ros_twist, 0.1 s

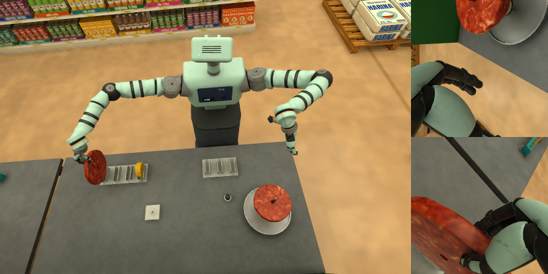R 402 -703 1015, 0 25 -97, 1 -97 -25, 15, tips 13 25 104, 20 53 105, 5 53 105. L 437 343 1138, -28 53 -80, -93 6 36, 75, tips 13 4 104, 20 -83 106, 5 -83 105. Base. Camera 918 -28 2051, -51 -4 -86, 4 100 -6

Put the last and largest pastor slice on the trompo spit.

right_twist: {linear: {x: -0.005, y: -0.006, z: 0.030}, angular: {x: 0.00, y: 0.00, z: 0.00}}
right_gripper: {position: 0.000}
right_thumb: {thumb_x: -0.008, thumb_y: -0.017, thumb_z: 0.015}
right_index: {index_x: 0.000, index_y: 0.000, index_z: 0.000}
right_middle: {middle_x: 0.000, middle_y: -0.011, middle_z: -0.005}
left_twist: {linear: {x: 0.000, y: 0.000, z: 0.000}, angular: {x: 0.00, y: 0.00, z: 0.00}}
left_gripper: {position: 0.075}
left_thumb: {thumb_x: 0.000, thumb_y: 0.000, thumb_z: 0.000}
left_index: {index_x: 0.000, index_y: 0.000, index_z: 0.000}
left_middle: {middle_x: 0.000, middle_y: 0.000, middle_z: 0.000}
cmd_vel: {linear: {x: 0.000, y: 0.000}, angular: {z: 0.00}}
